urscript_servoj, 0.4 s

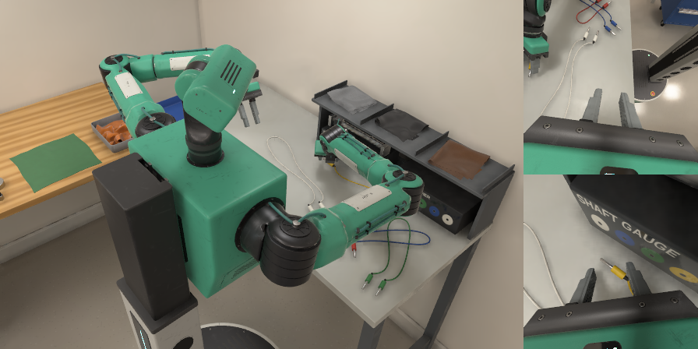R joints 79 2 -98 72 60 -49 39, 684 182 878, 42 40 -81, 68 -73 -1, 50. L joints 100 82 -95 118 127 -78 -65, 435 319 1070, -11 -58 -81, -99 17 1, 29. Torso joints 642. Base. Camera -351 -667 1891, 49 59 -64, 76 -64 0
servoj([1.3786, 0.0320, -1.7056, 1.2637, 1.0502, -0.8503, 0.6808]) # right
rq_move(140) # right
servoj([1.7462, 1.4259, -1.6523, 2.0678, 2.2087, -1.3631, -1.1365]) # left
rq_move(188) # left
set_torso([0.642])
set_base([0.000, 0.000, 0.0000])

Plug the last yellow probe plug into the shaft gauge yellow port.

servoj([1.3471, -0.0066, -1.7076, 1.1846, 1.0552, -0.8241, 0.6454]) # right
set_base([0.000, 0.000, -0.0001])
